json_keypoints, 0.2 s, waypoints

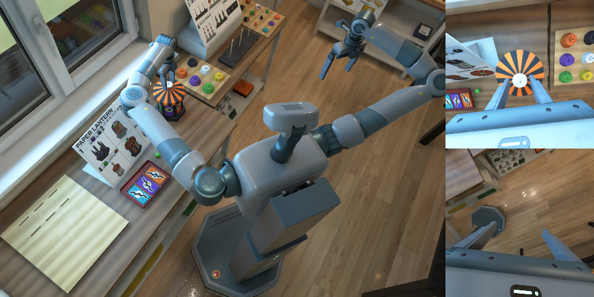R 360 -484 475, 0 0 -100, 0 -100 0, 128. L 749 147 226, 0 0 -100, 58 -82 0, 54. Base. Camera -291 456 1490, 42 -28 -87, -41 -91 9
{"right": {"points": [360.5, -484.0, 595.1, 360.2, -409.8, 475.3, 360.4, -557.8, 474.9]}, "left": {"points": [748.8, 146.7, 346.0, 770.0, 116.8, 225.8, 727.4, 177.4, 226.1]}, "base": [0.0, 0.0, 0.000]}

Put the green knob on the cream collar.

{"right": {"points": [360.5, -483.6, 595.1, 360.3, -409.5, 475.2, 360.5, -557.5, 475.0]}, "left": {"points": [743.6, 151.1, 374.9, 765.8, 119.0, 255.1, 721.5, 182.0, 254.7]}, "base": [0.1, -0.2, -0.001]}
